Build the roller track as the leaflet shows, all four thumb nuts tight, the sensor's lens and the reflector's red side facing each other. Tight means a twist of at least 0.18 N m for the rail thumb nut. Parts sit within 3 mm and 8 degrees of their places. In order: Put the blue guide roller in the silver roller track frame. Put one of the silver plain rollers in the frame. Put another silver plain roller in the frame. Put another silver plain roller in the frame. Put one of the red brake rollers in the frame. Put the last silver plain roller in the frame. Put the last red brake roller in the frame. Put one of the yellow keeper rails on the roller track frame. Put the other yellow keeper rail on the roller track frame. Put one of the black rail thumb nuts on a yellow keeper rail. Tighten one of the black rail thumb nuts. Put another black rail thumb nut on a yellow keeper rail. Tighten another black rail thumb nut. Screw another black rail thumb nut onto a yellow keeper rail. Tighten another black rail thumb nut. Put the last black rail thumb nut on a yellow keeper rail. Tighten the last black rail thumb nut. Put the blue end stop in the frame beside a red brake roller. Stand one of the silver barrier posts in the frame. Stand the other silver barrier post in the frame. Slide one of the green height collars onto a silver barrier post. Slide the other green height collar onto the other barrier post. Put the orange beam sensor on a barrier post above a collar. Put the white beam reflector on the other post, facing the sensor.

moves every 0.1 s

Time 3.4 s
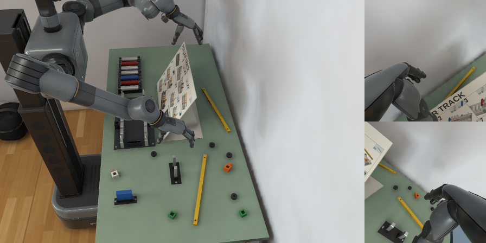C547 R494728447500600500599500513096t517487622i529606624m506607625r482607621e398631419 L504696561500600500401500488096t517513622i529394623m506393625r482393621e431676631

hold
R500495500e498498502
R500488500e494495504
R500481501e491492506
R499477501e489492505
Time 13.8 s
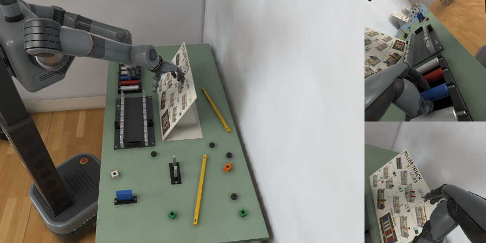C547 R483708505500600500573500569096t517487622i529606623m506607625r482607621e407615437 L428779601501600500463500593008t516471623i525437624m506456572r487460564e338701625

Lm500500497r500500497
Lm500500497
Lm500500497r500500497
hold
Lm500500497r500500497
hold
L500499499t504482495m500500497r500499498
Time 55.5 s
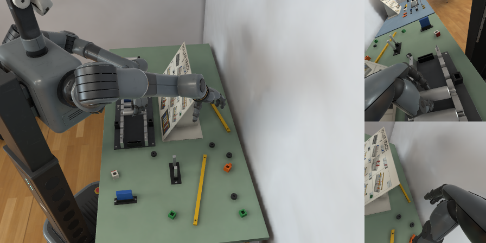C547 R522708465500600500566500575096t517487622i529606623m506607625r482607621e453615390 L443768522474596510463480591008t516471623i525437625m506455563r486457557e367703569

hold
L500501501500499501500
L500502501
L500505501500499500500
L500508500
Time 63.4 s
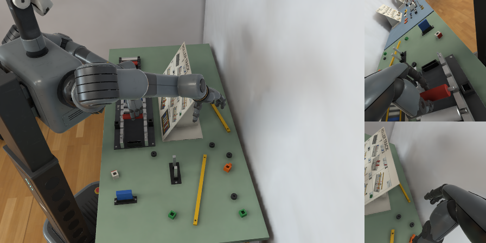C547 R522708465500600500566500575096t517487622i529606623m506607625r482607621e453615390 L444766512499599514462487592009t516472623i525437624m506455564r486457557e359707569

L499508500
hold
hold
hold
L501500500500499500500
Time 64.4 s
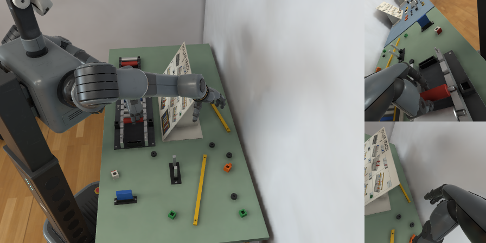C547 R522708465500600500566500575096t517487622i529606623m506607625r482607621e453615390 L444771512500599513460488591009t516472623i525437624m506455564r486457557e357709567

L501509500
L500507500
hold
L500501500
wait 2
Lt503485496i499513496
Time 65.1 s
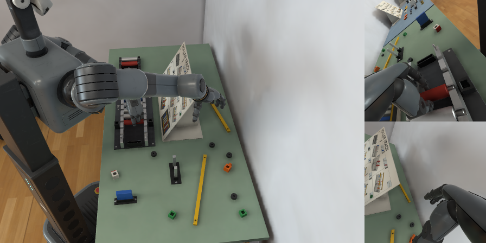C547 R522708465500600500566500575096t517487622i529606623m506607625r482607621e453615390 L444774512500599513460488591009t516472623i525437624m506455564r486457557e358710566

Lt501495499i500505499
Lt500501500i500499500
Li500499500
Lt500502500i500499500
hold
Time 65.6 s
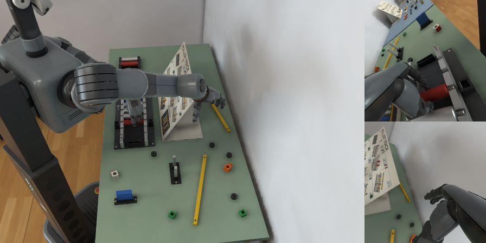C547 R522708465500600500566500575096t517487622i529606623m506607625r482607621e453615390 L444774512500599514460488591012t516474623i525435625m506455564r486457557e358710566

L499499500
L499490500
L500478502500499500500i500500499
L499466511500494500500m500500502r500501502
L496461522500486500500i500498500m500501505r500501505
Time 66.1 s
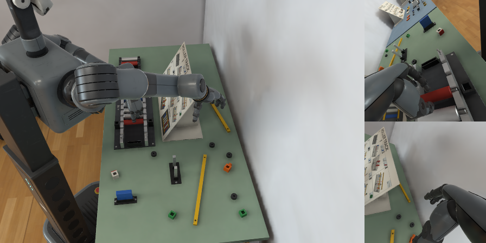C547 R522708465500600500566500575096t517487622i529606623m506607625r482607621e453615390 L444766514500599514456488589013t516475623i525435624m506455564r486457557e356707569

L493471537499475500500t501500500m500500506r500503506
L490484551498465500500i500498501m500500506r500502506
L489490558498461499500m500500506r500501505
L489492559499461499500r500500504
L489494558499461499500m500500503
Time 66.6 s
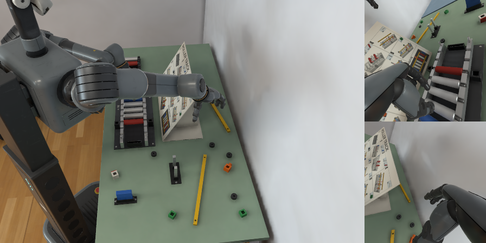C547 R522708465500600500566500576096t517487622i529606623m506607625r482607621e453615390 L439755540494599508413491548013t517475623i525433625m506456573r487460565e335703571

L489496558499461499500
L489498558500461498500m500500501
L489500558500461498500
L489501559500461499500
L489501559501461499500
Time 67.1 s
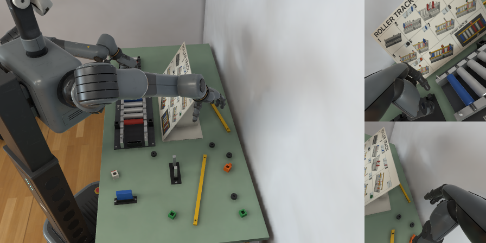C547 R522708465500600500566500575096t517487622i529606623m506607625r482607621e453615390 L433754572493600500403493477013t517474623i525433625m506456575r487460566e323703567

L489501558501461499500
L489501557501461498500
L489501557502461498500
L489502558502460499500
L489503558502460499500
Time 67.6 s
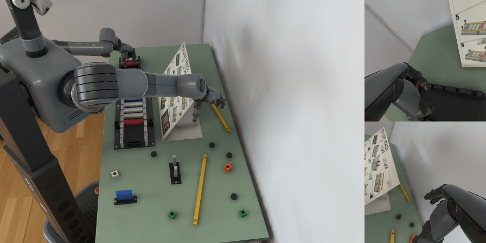C547 R522708465500600500566500575096t517487622i529606623m506607625r482607621e453615390 L428754603497600497444496417013t517474623i525433625m506456575r487460566e326709565

L490505557502461500500e528507503
L490507557502461500500e534504505
L490509557502461500500e540502506
L490511555502462500500e545499506
L491512551502464500500e548494505
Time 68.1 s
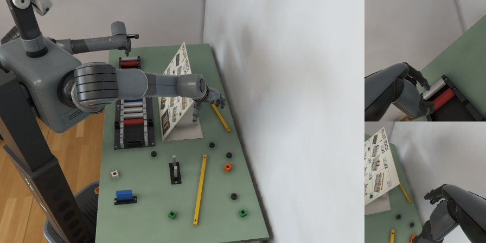C547 R522708465500600500566500575096t517487622i529606623m506607625r482607621e453615390 L423758631500600498506498400013t517474623i525433625m506456575r487460566e345711567

L494520535502475500500
L498527518502487501500
L500525506501495501500
L500517501
L500509499
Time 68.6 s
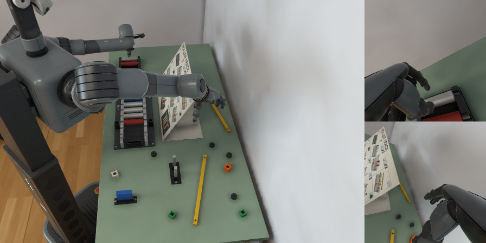C547 R522708465500600500566500575096t517487622i529606623m506607625r482607621e453615390 L420769645500600499538499407013t517474623i525433625m506456575r487460566e358710566

hold
hold
hold
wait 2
L501500500
hold
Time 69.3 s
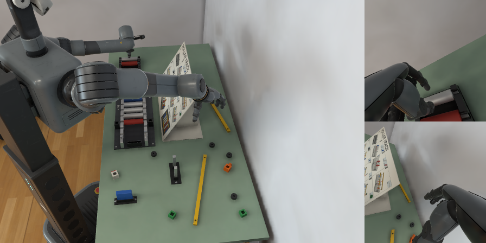C547 R522708465500600500566500575096t517487622i529606623m506607625r482607621e453615390 L420770645500600500537500407013t517474623i525433625m506456575r487460566e358710566

L501500500
hold
hold
L499506500
L499512500
L499516500
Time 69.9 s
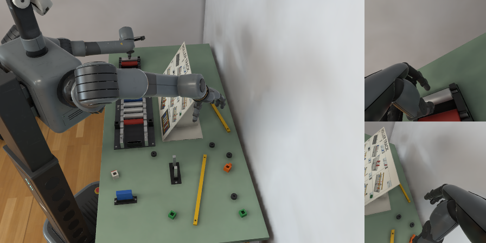C547 R522708465500600500566500575096t517487622i529606623m506607625r482607621e453615390 L421773645500600500537500407013t517474623i525433625m506456575r487460566e359711566

L500517500
L500514500
L500509500
hold
hold
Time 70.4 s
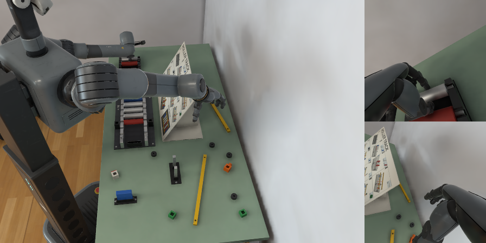C547 R522708465500600500566500575096t517487622i529606623m506607625r482607621e453615390 L421779645500600500537500407013t517474623i525433625m506456575r487460566e362711564

hold
Lt500496500i500505500
hold
Lt500496500i500505500
Li500504499
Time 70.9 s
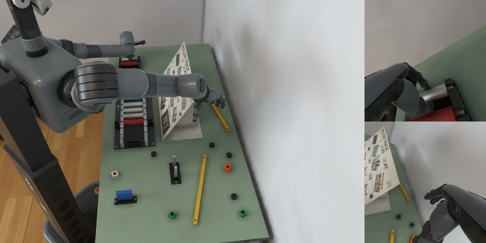C547 R522708465500600500566500575096t517487622i529606623m506607625r482607621e453615390 L421779645500600500537500407010t517473624i525435626m506456575r487460566e362711564

Lt501490497i499511496m500500498r500500498
Lt502483495i499518493m500500497r500500497
Lt502481494i499518493
Lt502481494i498519493m500500497r500500497
Lm500500497r500500497
Lm500500497
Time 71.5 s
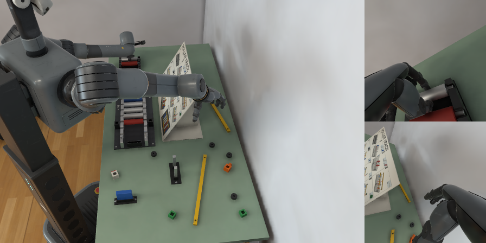C547 R522708465500600500566500575096t517487622i529606623m506607625r482607621e453615390 L421779645500600500537500407008t516471623i525437625m506456570r487460562e362711564

Lm500500497r500500497
L500494500
L500484500t503482495m500500497r500499497
L500471495500503500500
L501460486500508500500e470498507
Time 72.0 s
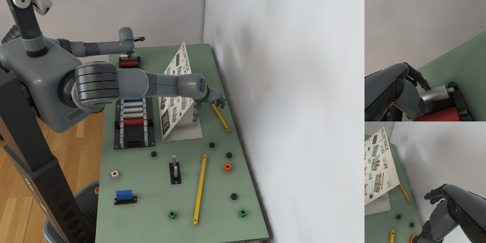C547 R522708465500600500566501575096t517487622i529606623m506607625r482607621e453615390 L421773644500600500536500407008t515471623i525437625m506456566r487459558e358711565

L505461472500518500500t505482495m500500497r500499499
L508474454499530500500
L510486442498537501500
L511490438497539501500m500499499r500499499e457499495
L512491438497539501500e463494497
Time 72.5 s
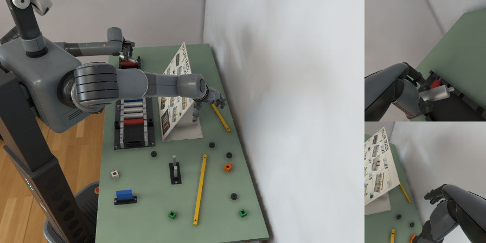C547 R522708465500600500566501576096t517487622i529606623m506607625r482607621e453615390 L425759617499600499476499403008t515471623i525437625m506455563r486458557e335712565

L512494438498540501500e469493497
L512496438498540501500e475492498
L512499438498540501500e482490500
L513500438498539502500e488490503
L513500437498539502500
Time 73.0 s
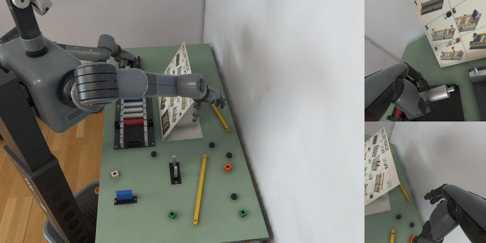C547 R522708465500600500566500575096t517487622i529606623m506607625r482607621e453615390 L431757583494600500418495444008t515471623i525437625m506455563r486457557e323708564

L512500437498540502500
L512500438499540501500t506481494
L512500438499540501500
L512500437499540502500
L512501437499539502500
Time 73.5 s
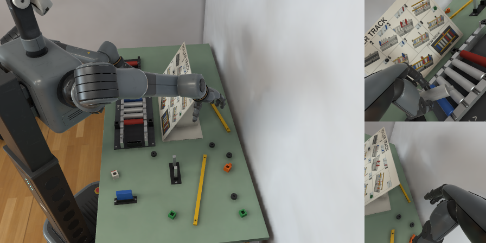C547 R522708465500600500566500575096t517487622i529606623m506607625r482607621e453615390 L437757550492600505401492514009t517471623i525437625m506455563r486457557e327705568

L512501437500539502500
L512502437500540501500
L512504436500540501500
L511505437501539501500
L511505438501538501500
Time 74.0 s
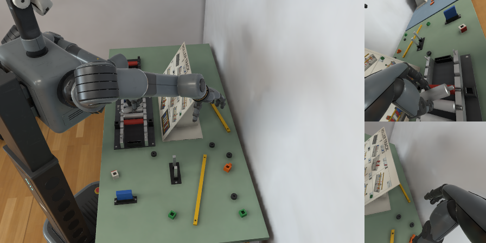C547 R522708465500600500566500575096t517487622i529606623m506607625r482607621e453615390 L442759520496599512431489571009t517471623i525437625m506455563r486457557e348706570

L509508448500533501500
L507515463500524501500
L504518479500513500500
L501516492500505500500
L499511498
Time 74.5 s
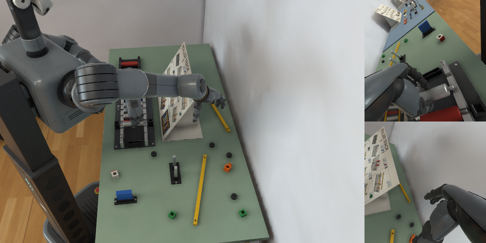C547 R522708465500600500566500575096t517487622i529606623m506607625r482607621e453615390 L445767502499599514463487592009t517471623i525437625m506455563r486457557e364708566

hold
L500500500
hold
hold
L499500501
L499502501500499499500
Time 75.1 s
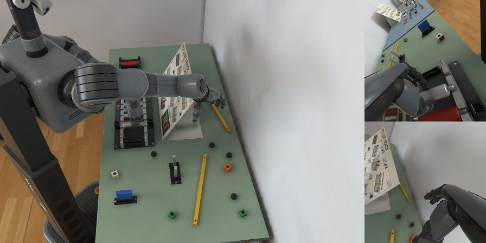C547 R522708465500600500566500575096t517487622i529606623m506607625r482607621e453615390 L445768502500599514462487592009t517471623i525437625m506455563r486457557e364709566

L499505500
L499508500
L500510500
L500511500
L500509500
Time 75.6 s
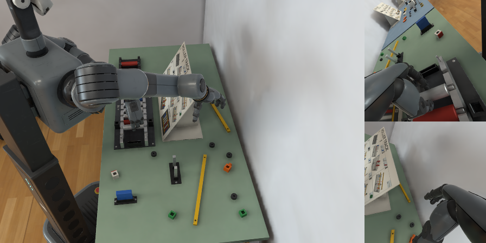C547 R522708465500600500566500575096t517487622i529606623m506607625r482607621e453615390 L445772502500599514461487591009t517471623i525437625m506455563r486457557e363710565

L500507500
hold
L500501500
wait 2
Lt502490498i499510497
Lt501500500i500501500
Lt500501500i500499500
Lt500501500i500498500
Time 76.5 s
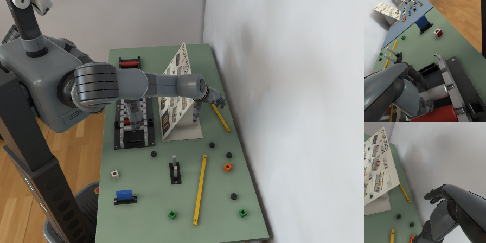C547 R522708465500600500566500575096t517487622i529606623m506607625r482607621e453615390 L445774502500599514461487591011t517473623i525436625m506455563r486457557e363711565

Lt500502500i500498500
hold
hold
Lt500502500
L500495501
